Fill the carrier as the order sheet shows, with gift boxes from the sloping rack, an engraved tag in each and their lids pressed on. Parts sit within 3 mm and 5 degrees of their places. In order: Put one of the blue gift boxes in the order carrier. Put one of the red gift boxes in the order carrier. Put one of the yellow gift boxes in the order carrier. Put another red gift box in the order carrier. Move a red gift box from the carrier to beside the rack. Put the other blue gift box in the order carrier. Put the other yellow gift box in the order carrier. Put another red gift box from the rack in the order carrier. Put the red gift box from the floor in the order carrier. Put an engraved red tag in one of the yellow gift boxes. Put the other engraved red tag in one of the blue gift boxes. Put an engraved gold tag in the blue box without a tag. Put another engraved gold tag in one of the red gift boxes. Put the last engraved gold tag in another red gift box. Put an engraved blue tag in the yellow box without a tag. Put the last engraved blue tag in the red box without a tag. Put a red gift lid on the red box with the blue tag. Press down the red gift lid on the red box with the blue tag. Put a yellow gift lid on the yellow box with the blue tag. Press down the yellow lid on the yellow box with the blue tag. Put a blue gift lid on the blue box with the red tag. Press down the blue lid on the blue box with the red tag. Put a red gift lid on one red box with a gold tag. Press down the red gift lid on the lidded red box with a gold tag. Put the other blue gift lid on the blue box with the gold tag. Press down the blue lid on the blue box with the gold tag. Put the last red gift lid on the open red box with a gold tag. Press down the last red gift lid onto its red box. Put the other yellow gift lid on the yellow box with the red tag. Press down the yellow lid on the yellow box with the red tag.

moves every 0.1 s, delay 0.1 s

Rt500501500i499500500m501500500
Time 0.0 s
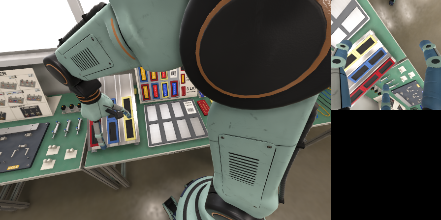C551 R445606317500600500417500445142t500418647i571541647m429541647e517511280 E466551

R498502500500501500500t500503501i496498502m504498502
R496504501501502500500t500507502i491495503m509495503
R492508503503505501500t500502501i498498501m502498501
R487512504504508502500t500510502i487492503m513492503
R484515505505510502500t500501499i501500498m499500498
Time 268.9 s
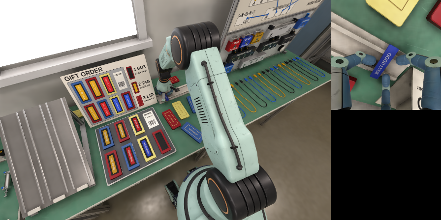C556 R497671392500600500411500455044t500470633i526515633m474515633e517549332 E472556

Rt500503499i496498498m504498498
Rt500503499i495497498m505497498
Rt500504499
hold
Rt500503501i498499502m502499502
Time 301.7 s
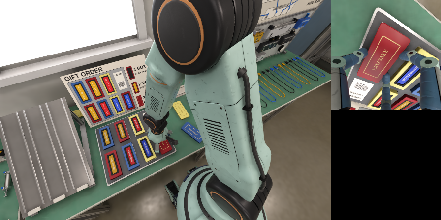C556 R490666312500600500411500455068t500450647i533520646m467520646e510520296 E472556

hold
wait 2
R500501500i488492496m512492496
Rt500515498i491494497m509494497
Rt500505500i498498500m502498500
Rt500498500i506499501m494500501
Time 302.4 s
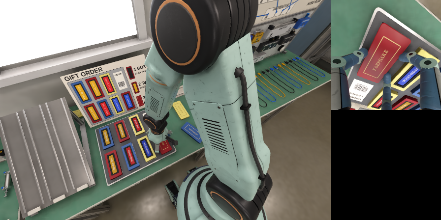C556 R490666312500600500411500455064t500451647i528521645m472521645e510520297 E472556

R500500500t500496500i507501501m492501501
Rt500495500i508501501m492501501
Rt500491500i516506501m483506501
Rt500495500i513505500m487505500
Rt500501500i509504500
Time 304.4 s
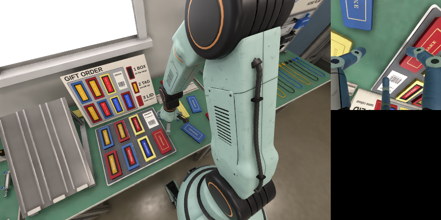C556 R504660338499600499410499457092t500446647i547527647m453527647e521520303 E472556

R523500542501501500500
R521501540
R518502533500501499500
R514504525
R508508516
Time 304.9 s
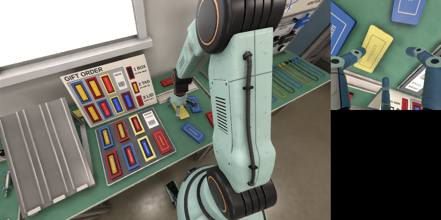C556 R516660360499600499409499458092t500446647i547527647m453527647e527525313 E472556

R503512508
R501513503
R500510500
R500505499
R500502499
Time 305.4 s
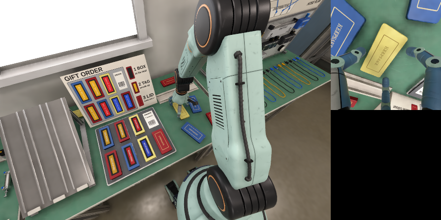C556 R519666365500600500409500459092t500446647i547527647m453527647e527530319 E472556

hold
hold
R499503501
R499506501
R500507501
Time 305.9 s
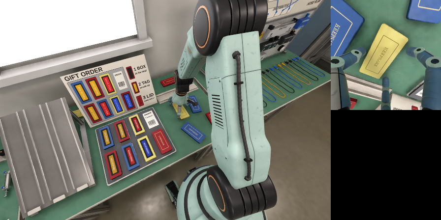C556 R519667365500600500409500459092t500446647i547527647m453527647e527530320 E472556

R500506501
R500506501
R500506500
hold
hold
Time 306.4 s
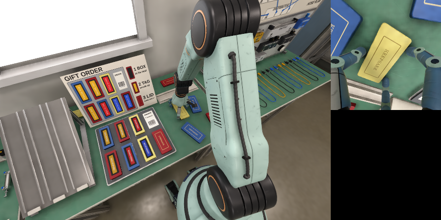C556 R519670365500600500409500459092t500446647i547527647m453527647e526533322 E472556

Rm500501500
hold
Rt500505500i495497500m505498500
R500501500t500511500i490494500m510495500
Rt500506500i494497500m506497500
Ri494497500m506497500
Rt500507499i489493499m511493499
Rt500513498i483489497m518489497
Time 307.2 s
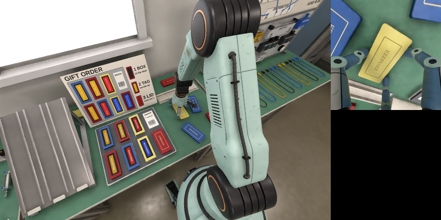C556 R519670365500600500409500459082t500452647i542525647m457525647e526533322 E472556

Rt500514498m515490497
Rt500520497i487489497m513489497
Rt500517497i495489498m505489498
Rt500515497i501490499m499491499
Rt500511498i505492500m494492500
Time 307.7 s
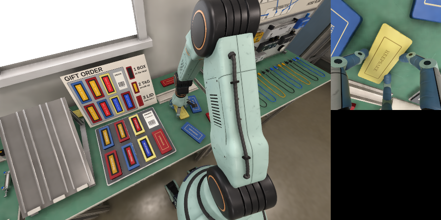C556 R519671365500600500409500459063t500453647i529521645m471522645e526533322 E472556

Rt500509499i506494501m493495501
Rt500508499i506496501m494496501
Rt500509499
Rt500512498i502493499m499493499
Rt500517498i499490499m501490499
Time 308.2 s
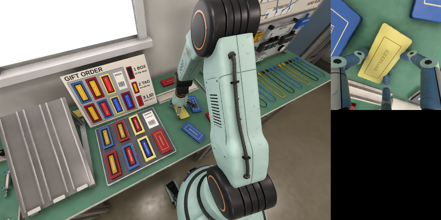C556 R519670365500600500409500459069t500452647i533521646m466522646e526533322 E472556

Rt500516498m502490499
Rt500514498i499489499m501490499
R500498501t500513498i500490499
R500495501
R501491501
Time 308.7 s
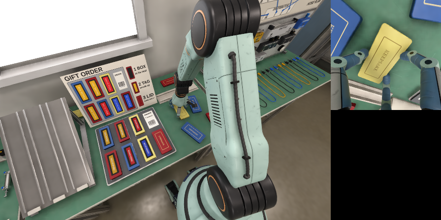C556 R519670365500600500409500459068t500453647i533521646m466521646e526533322 E472556

R501487500t500513498i500491499m500491499
R500482499
R498479498
R494482492
R490485485
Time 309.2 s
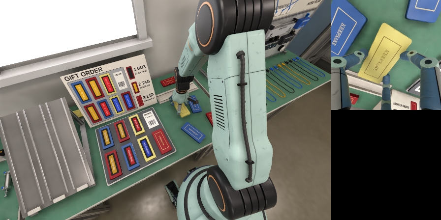C556 R518662365500600500409500459068t500452647i533520646m466521646e527528317 E472556

R484491477
R478497472
R475500469500499500500
R474500467
R474499466
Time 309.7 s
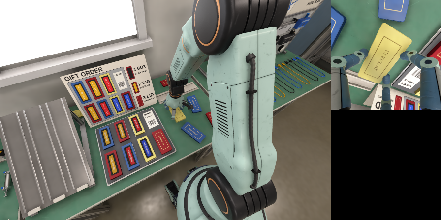C556 R509658352500600500409501458068t500452647i533520646m466521646e524522308 E472556

R473499466
R473499465
R474499464499499500500
R474499464
R473500465
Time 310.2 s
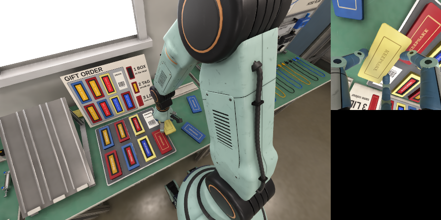C556 R494657333501600501410501457068t500452647i533520646m466521646e518518299 E472556

R473500466500499501500
R474500466
R474500466
R476501468
R479501473
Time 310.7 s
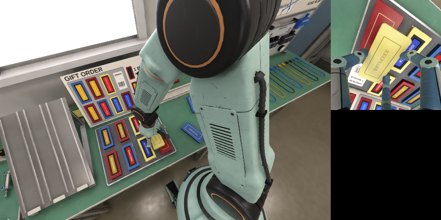C556 R480657314501600501410501456068t500452647i533520646m466521646e511517291 E472556

R483501479
R488504485499499500500
R492507490
R495509495
R498510497
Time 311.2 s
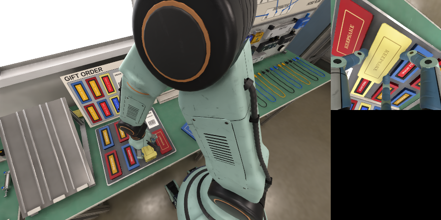C556 R472659304501600501410501456068t500452647i533520646m466521646e506518288 E472556

R500509499
R500506501
R500504501
hold
hold
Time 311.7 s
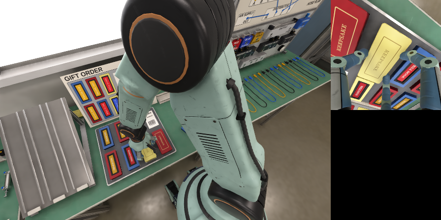C556 R471663303501600500410501456068t500452647i533520646m466521646e502521289 E472556

hold
R501500500
R501501501
R500502502
R500502501
hold
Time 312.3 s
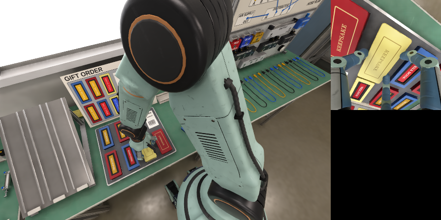C556 R471664303501600500410501456068t500452647i533520646m466521646e502521290 E472556

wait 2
R500501501
R500502501
R500503500
R500503500
R500504500
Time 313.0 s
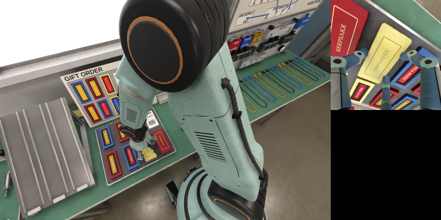C556 R471664304501600500410501456068t500452647i533520646m466521646e501522290 E472556

R500504500
R501503500
R501502500
hold
hold
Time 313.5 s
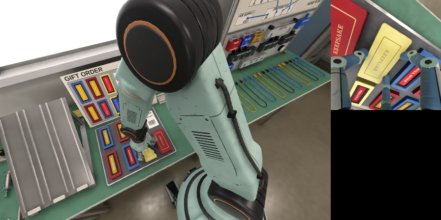C556 R471666304501600500410501456068t500452647i533521646m466521646e500523291 E472556

Rt500511498i498495499m501495499
R500501500t500504500i500498500m500498500
Rt500499500i501500500m499500500
Rt500496500i504501500m497501500
Rt500495500i505502500m495502500
Rt500490500i515507500m486507500
Rt500495500i516507500m486507500
Rt500499500i511504500m492504500
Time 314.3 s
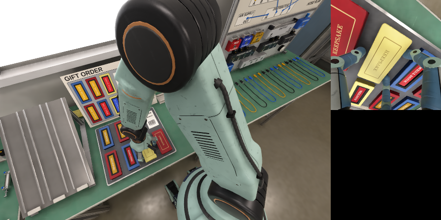C556 R471667304501600500410501456088t500444647i542526646m457526646e500523291 E472556

Rt500503500i503500500m498500500
Ri499499500
Ri498499500
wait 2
R500496500
R500492500
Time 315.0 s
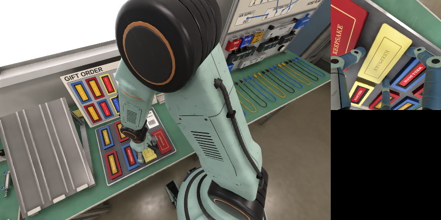C556 R471667304501600500410501456093t500446647i548527646m452527646e500523291 E472556

R500489500
R500490500t500505500i494497500m506497500
R501494501t500511500i489494500m511494500
R503497502i489494500m511494500
R504499502t500511500i490494500m510494500
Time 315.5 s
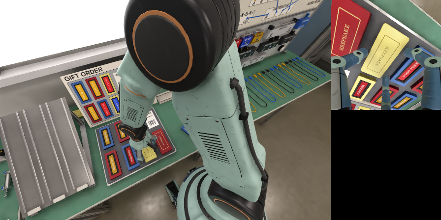C556 R472662304500600500410501456078t500453647i541524646m459524646e503520289 E472556

R503500501t500512500i490494500m510494500
R503500501t500512500i490494500m510494500
R503500502t500505500i496498500m504498500
R503500501t500505500i496498500m504498500
R502500501t500505500i496498500m504498500
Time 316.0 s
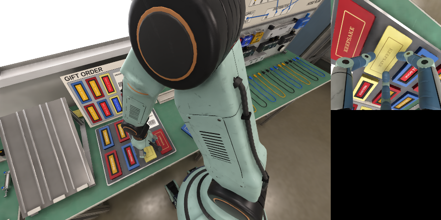C556 R473662305501600500410501456050t500467647i529517646m471517646e505520290 E472556

Rt500505500
R500500500t500505500i496497500m504498500
R500502500t500505500i496497500m504498500
R500504500t500505500i496498500m504498500
R500505501t500505500i496498500m504497500
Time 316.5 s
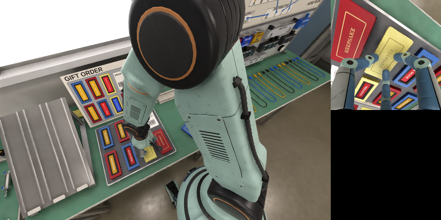C556 R474662305501600500410501456036t500475647i523513646m477514647e505520290 E472556

R500506501t500505500i496498500m504497500
R500505501t500505500i496498500m504497500
R501505500t500505500i496498500m504498500
R500507500t500504500i497498500m503498500
R500508499t500504501i497498501m503498501
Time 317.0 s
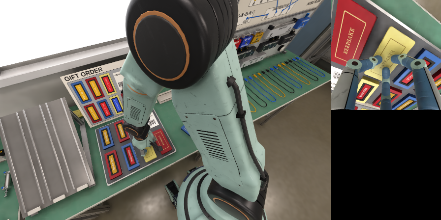C556 R474664305501600500410501456021t500484646i517510646m483510646e503521291 E472556

R499509499t500503501
R500510499t500503501i498499501m502499501
Rt500503501i498499501m502499501
Ri498499501m502499501
Rt500501502m502499502
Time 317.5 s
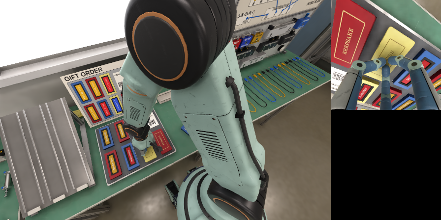C556 R474664305500600501410500456006t500493645i511507645m488506645e503521291 E472556

R500509500t500501502i499499502
Rt500501502m501500502
R500510500t500501502i499499502m502499502
R500511500i498499501
R500512500i497498501m503498501
R500513500m503498501
Ri497498500m504497500
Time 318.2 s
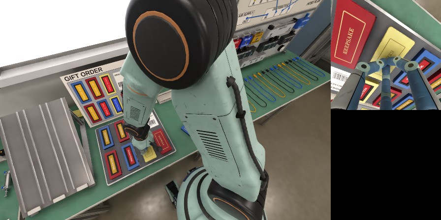C556 R473664305500600501410500456000t500496646i508505646m492505647e503521291 E472556

Ri496497500
R501514500
Rt500501499i499499499m502499499
R501513500t500506497i493496496m508496496
R501510500t500511494i487493492m514492492
R501504500t500513493i484490490m517490490
R501495501
R503487503
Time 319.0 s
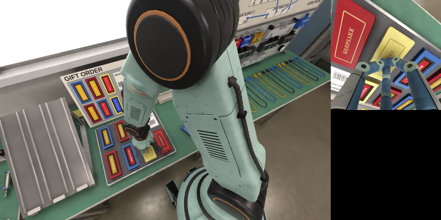C556 R474663305501600500410501456000t500496646i507505646m494505646e504520291 E472556

R512487508500498500500t500508495i490493493m511493492
R522493514500496500500t500499498i498498497m502498497
R531497519500494500500t500487500i512507501m487506500
R538498522500493500500t500492501i504502501m495502501
R541498523500492500500t500483501i513508501m487508501
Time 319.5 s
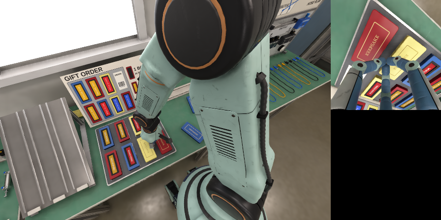C556 R485659312500600500414500449009t500489646i511506646m489506646e512517291 E472556

R542498523500492500500t500493500i505503500m495503500
R544500522500492499500t500484500i514508500m486508500
R545501520501492499500t500496500i505502500m496503500
R547501516501492499500t500486500i513507500m487507500
R548502511500493499500t500495500i505503500m495503500
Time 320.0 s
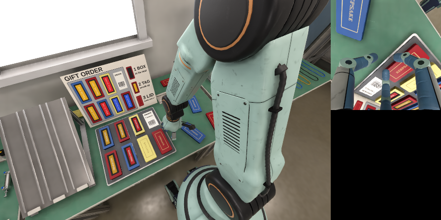C556 R509659324499600500422499437038t500473647i523513647m477513647e523515295 E472556

R547503507500493499500t500485500i514508500m486508500
R543505503501493499500t500496500i504503500m496503500
R536506502501494499500t500486500i513508500m487507500
R527508501500496499500t500485500i513508500m486508500
R516511500500498499500i512507500m488507500
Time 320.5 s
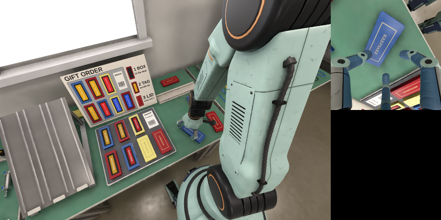C556 R531661327499600500431500428071t500456647i538522647m463521647e532515299 E472556

R509513500
R503512500
R501510500
R500506500
hold
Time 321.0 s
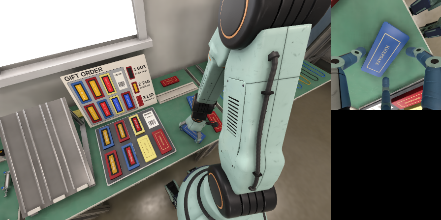C556 R535667327500600500431500427092t500446647i547527647m453527647e534519306 E472556

hold
hold
R499503499
R499505499
R499506499
R500506499
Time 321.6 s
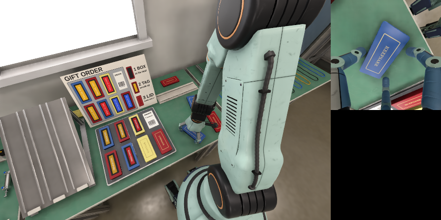C556 R534668326500600500431500427092t500446647i547527647m453527647e533520308 E472556

R500506500
R500505500
R500503500
hold
hold
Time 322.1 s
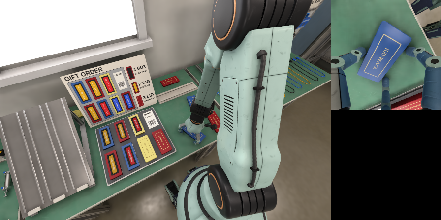C556 R534670326500600500431500427092t500446647i547527647m453527647e533522311 E472556

Rt500506500i495497500m505497500
R500501500t500501500i498499500m502499500
Rt500506500i492495500m508496500
Rt500511498i485491498m515492498
Rt500515498i480489497m520489497
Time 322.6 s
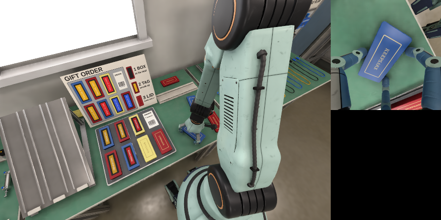C556 R534670326500600500431500427088t500449647i545526647m454526647e533522311 E472556

Rt500514498i484490497m516490497
Rt500519497i488489497m512488497
Rt500520496i494489498m506489498
Rt500516497i499490499m501490499
Rt500514498i502490500m498490500
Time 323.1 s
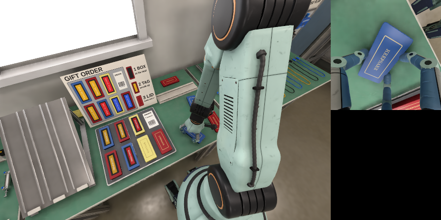C556 R534671326500600500431500427064t500453646i530522645m470522645e532522311 E472556

Rt500512498i504491500m496491500
Rt500511499i504493500m496493500
R500501500t500511499
Ri503493500m497493500
Rt500513499i502492500m498491500
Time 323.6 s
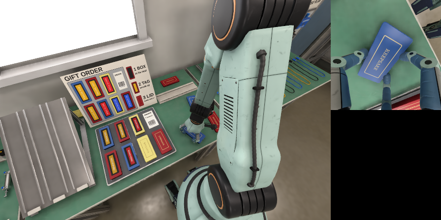C556 R534671326500600500431500427067t500452647i531521645m468521645e532522311 E472556

Rt500515498i502490499m499490499
hold
R500500500
R500498500i502491500
R500494501
R499490502
R498487503i494494498m506494499
